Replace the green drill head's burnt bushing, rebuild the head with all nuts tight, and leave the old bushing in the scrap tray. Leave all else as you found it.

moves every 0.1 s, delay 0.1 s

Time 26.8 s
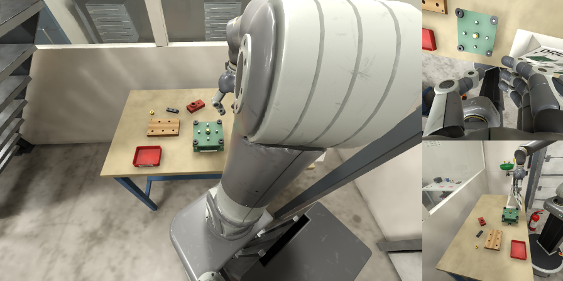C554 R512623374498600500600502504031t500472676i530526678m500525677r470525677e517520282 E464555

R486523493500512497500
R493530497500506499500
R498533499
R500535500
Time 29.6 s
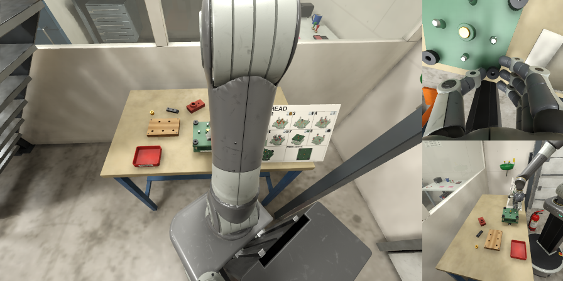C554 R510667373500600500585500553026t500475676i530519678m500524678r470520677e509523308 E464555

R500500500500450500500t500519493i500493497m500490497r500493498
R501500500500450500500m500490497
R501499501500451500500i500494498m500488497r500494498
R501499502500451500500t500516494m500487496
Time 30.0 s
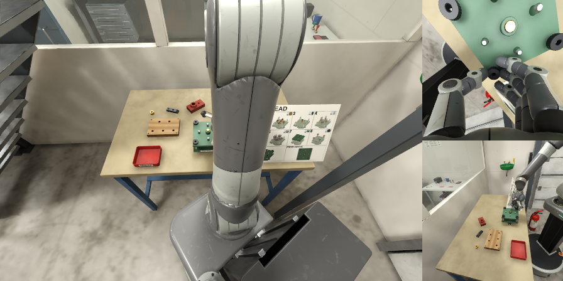C554 R510667372500600500534500594022t500479675i530513675m500525678r470514676e510523308 E464555

R501500502500451500500t500515494m500486496
R500499502500451500500i500499500r500499500
R500499502500450500500t500513495
R500500502500450500500i500500501m500487497r500500501
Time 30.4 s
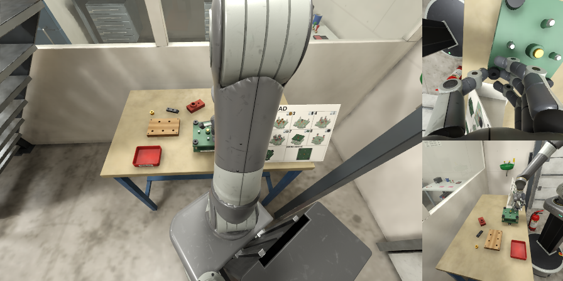C554 R510667372500600500451500587022t500479675i530511675m500524678r470513675e511523308 E464555

R499500502500451500500t500512496i500501501r500501501
R499500502499451500500t500511496m500488497
R498500501499450500500t500510496i500502500m500489497r500502500
R498500501500450500500t500509497i500502501m500491498
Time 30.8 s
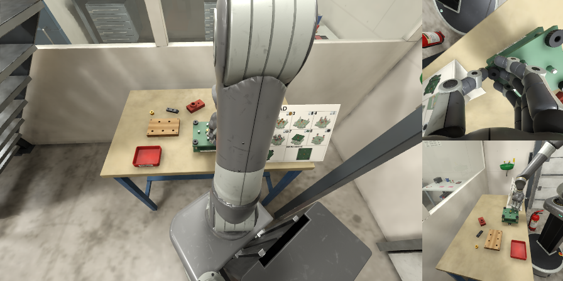C554 R510667373500600500408500539022t500479675i530512675m500524678r470513676e512523308 E464555

R498500500500450500500t500508498i500503501r500503501
R498500500500451500500i500502501r500502501
R498500500500451500500t500509496i500501500m500491497
R499500499500451500500t500509497m500492498
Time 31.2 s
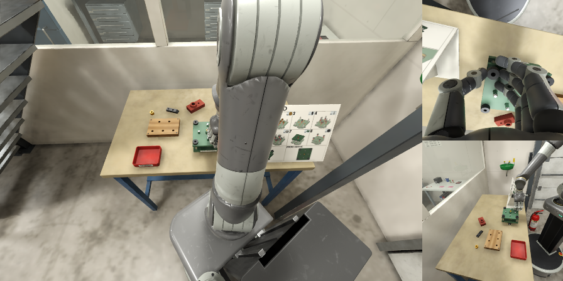C554 R510667373500600500407500464023t500477676i530514676m500523678r470516677e513523308 E464555

R499501499500451500500i500501500
R498501499500454500500t500506498m500494498
R498500499500472500500t500502499i500500501m500498499
R499501499499491500500t500499500i500501500m500501500r500501500
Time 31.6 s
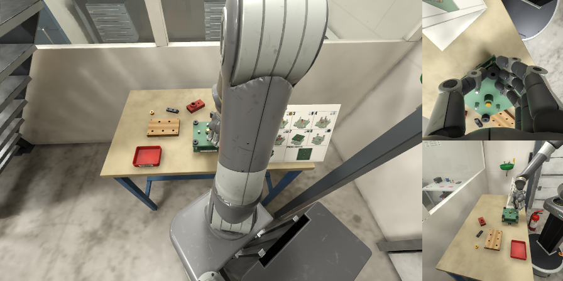C554 R510667373500600500446500416024t500476676i530515677m500524678r470516677e514523308 E464555

R499501499t500498500i500502500m500502500r500502500
R499500499500500500500t500497500i500503500m500504500r500504500
Rt500497500i500504500m500504500r500505500
Rt500497500m500502500
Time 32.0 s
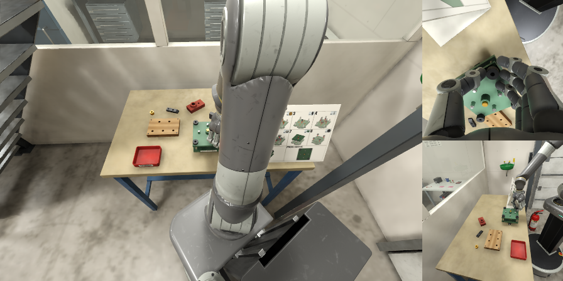C554 R510667373500600500446500416031t500473676i530518677m500527678r470520677e514523308 E464555

R500500500500504500500r500502500
R500500500500521500500m500499500
R500500500500540500500i500505501r500503501
R500500500500548500500i500506501r500504501
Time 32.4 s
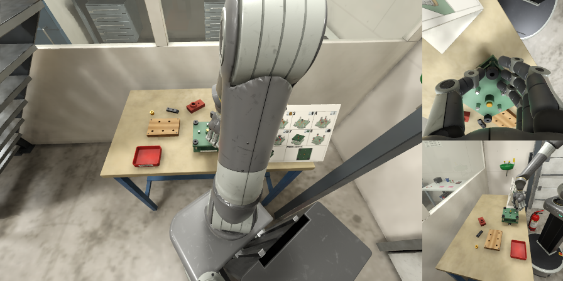C554 R510667373500600500417500444032t500472676i530521677m500527678r470522677e514523308 E464555

R500500500500549500500m500499500r500504501
R500500500500550500500
R500500500500550500500i500502501
R500500500500549500500
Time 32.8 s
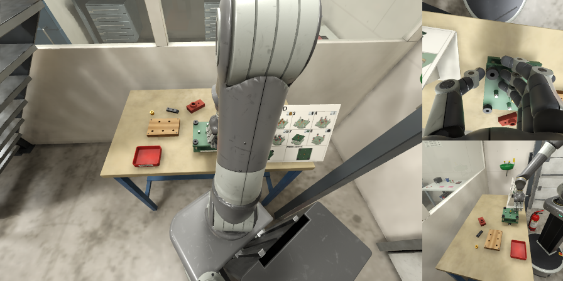C554 R510667373500600500402500518031t500472676i530525678m500526678r470525678e512523308 E464555

R500500500500549500500
R500500500500549500500
R500500500500549500500
R500500500500549500500
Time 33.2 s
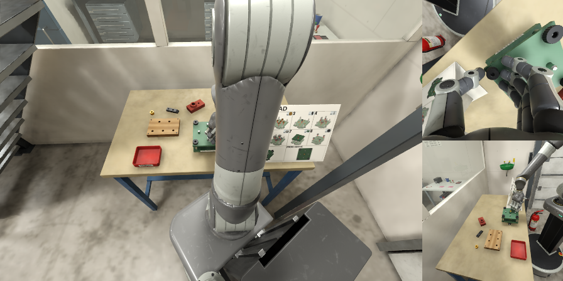C554 R510667373500600500433500574031t500472676i530526678m500526678r470525678e511523308 E464555

R500500500500550500500
R500500500500549500500
R500500500500549500500
R500500500500549500500
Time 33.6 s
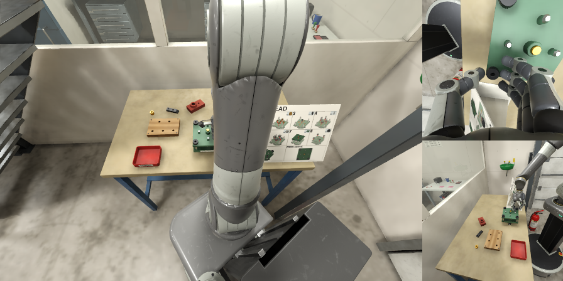C554 R510667373500600500513500599031t500472676i530526678m500526678r470525678e510523308 E464555

R500500500500549500500
R500500500500549500500
R500500500500549500500
R500500500500550500500
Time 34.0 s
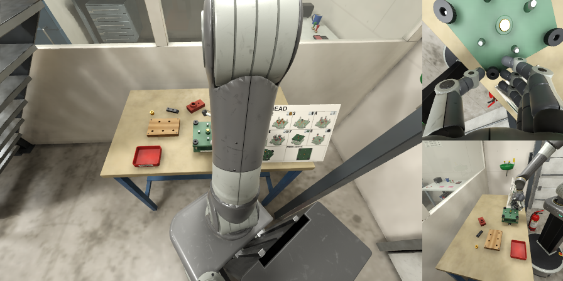C554 R510667373500600500571500570031t500472676i530526678m500526678r470525678e508524308 E464555

R500500500500549500500
R500500500500549500500e501500499
R500500500500549500500
R501500500500549500500
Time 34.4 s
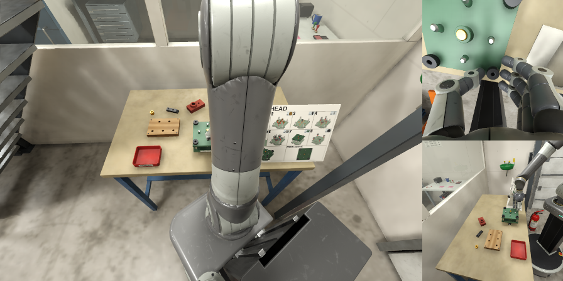C554 R510667373500600500600500493031t500472676i530526678m500526678r470525678e508524308 E464555

R499500500500549499500
R499500500500550499500
R500500500500550500500
R501500500500549500500
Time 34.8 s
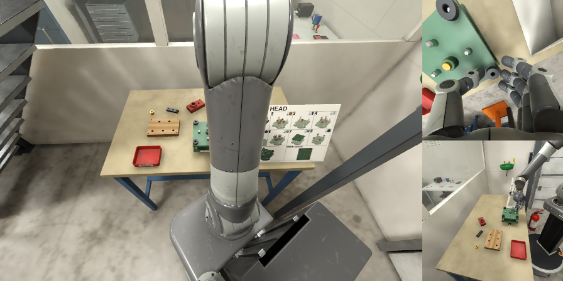C554 R510667373500600500566500425031t500472676i530526678m500526678r470525678e506524308 E464555

R501500500500549500500
R500500500500549500500t500505500i500495500m500495500r500496501
R499500499500549500500
R500500500500543499500t500505500i500495500m500495500r500495500
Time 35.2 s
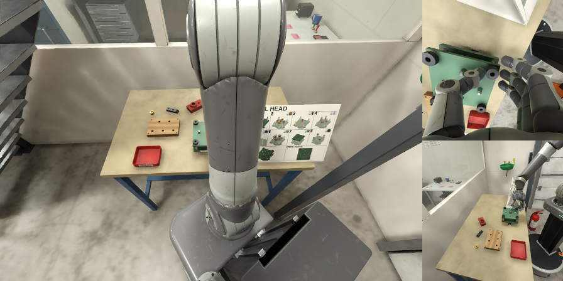C554 R510667373499600500506500400026t500474676i530523678m500523678r470523678e504524308 E464555

R500500500500524499500t500501500i500499500m500499500r500500499
R500500500500501500500t500505498i500499499m500498499r500499499
R501500500500475500500t500509496i500497498m500495498r500497498
R500500500500457500500t500511496i500496498m500494498r500496499
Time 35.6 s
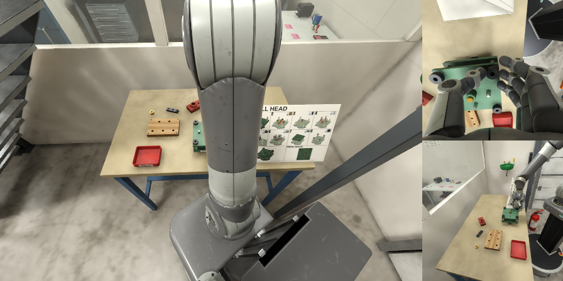C554 R510667373500600500511500401024t500476675i530520677m500523678r470520677e504524308 E464555

R500500499500451500500t500511496i500496499m500493498r500495499
R500500499500450500500m500492498
R500500499500450500500i500498500
R500499499500451500500
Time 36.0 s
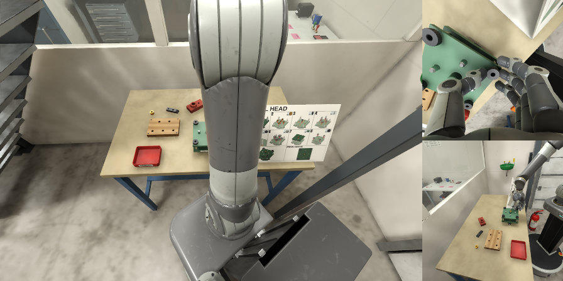C554 R510667373500600500570500429024t500477675i530517676m500523678r470516676e506524308 E464555

R501500499500451500500t500510497i500499500m500491497r500499500
R501500499500451500500i500499500
R501499499500450501500
R501500499500450501500
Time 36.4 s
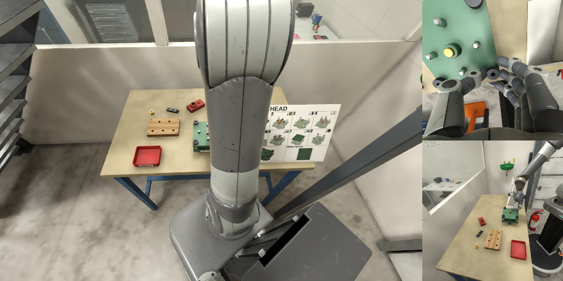C554 R510667373500600500600500507023t500477675i530515676m500523678r470515676e507523308 E464555

R501500500500451500500
R501499500500451500500
R501500500500451500500
R501500500500451500500
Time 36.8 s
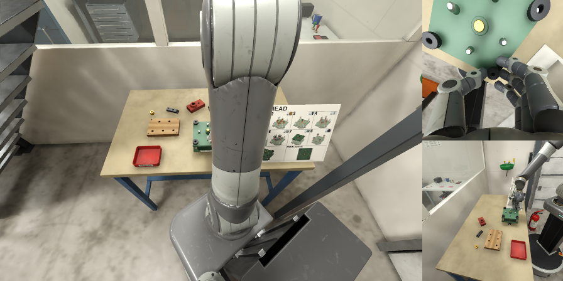C554 R510667373500600500575500567023t500477675i530515676m500523678r470515676e509523308 E464555

R500500500500451500500
R500500501500451500500
R501500501500450500500
R500500501500450500500
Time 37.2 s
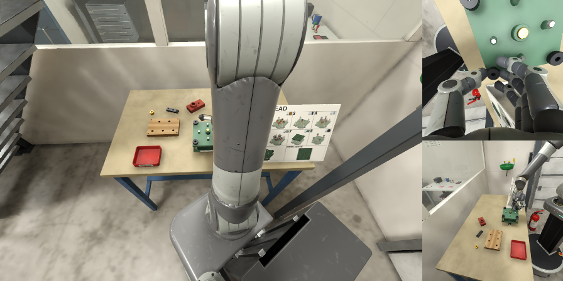C554 R510667373500600500498500600023t500478675i530515676m500524678r470515676e510523308 E464555

R500500501500451500500
R500500501499451500500
R499500501499451500500
R499500501500450500500i500499500m500489497r500499500
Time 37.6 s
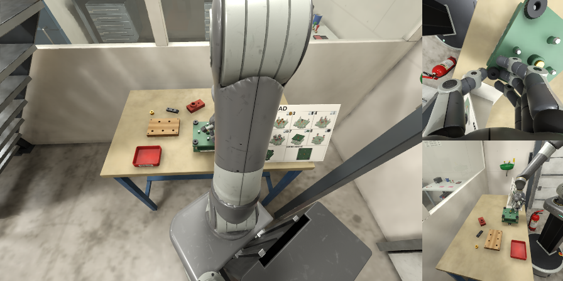C554 R510667373500600500430500572023t500477675i530515676m500524678r470515676e511523308 E464555

R499500501500450500500
R499500500500450500500
R499500500500451500500
R499500500500451500500
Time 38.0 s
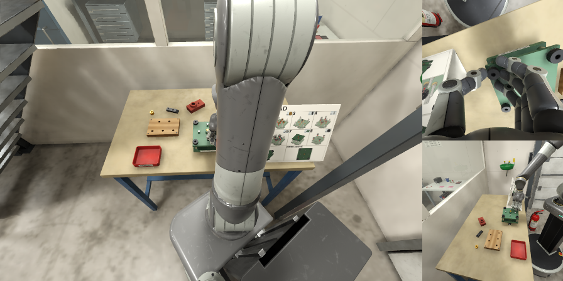C554 R510667373500600500400500503023t500477675i530514676m500523678r470515676e512523308 E464555

R499500500500451500500
R498500499500451500500
R498500499500450500500
R499500499499450500500
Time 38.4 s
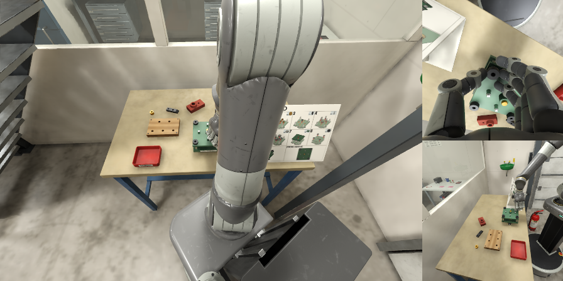C554 R510667373500600501419500441023t500477675i530514676m500523678r470514676e513523307 E464555

R499500499499460499500t500506498m500495499e506500502
R499500499500480500500t500501500m500499500
Rt500499500i500502500m500501500r500502500
Rt500497500i500503500m500502500r500503500
